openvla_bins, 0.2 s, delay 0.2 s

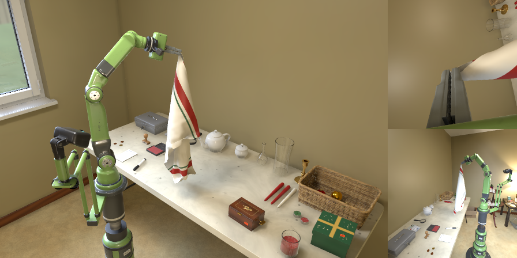R -55 -339 1431, 88 12 47, -23 95 19, 2. Camera 1153, 0 -89 -45

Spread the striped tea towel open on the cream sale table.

151 139 100 130 154 123 8
